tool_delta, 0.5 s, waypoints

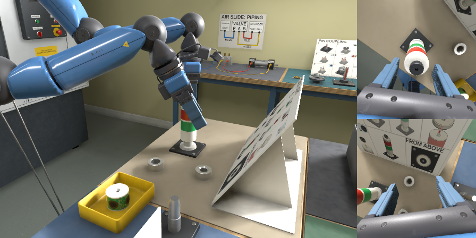R 49 237 604, 50 86 3, 6 0 -100, 80. L 40 260 819, 0 100 0, 9 0 -100, 70. Base. Camera 1296, 1 38 93, 100 -1 0

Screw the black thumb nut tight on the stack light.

R500499499 L463466450500521492500 B500500500
